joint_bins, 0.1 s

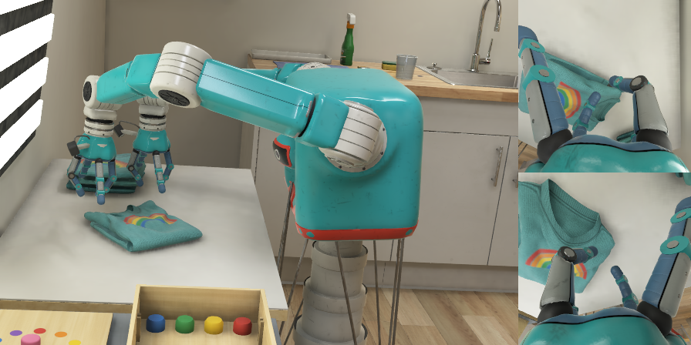R joints 83 38 -66 102 85 -95 -123, 443 -95 824, 0 -1 -100, -93 -37 0, 31, tips 0 -22 123, 96 0 108, 0 23 123, -94 0 111. L joints 111 25 -104 69 -68 70 82, 555 49 836, 10 4 -99, 92 37 11, 22, tips 0 18 123, 95 0 110, 0 -18 123, -94 0 111. Torso joints 313. Base. Camera 296 1572 1343, -6 -96 -28, -100 4 8

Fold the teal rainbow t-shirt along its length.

128 128 128 128 128 128 128 64 128 128 128 128 128 128 128 128 128 128 128 128 127 124 129 121 131 130 134 51 128 129 128 128 128 128 128 127 128 128 128 128 128 128 128 128
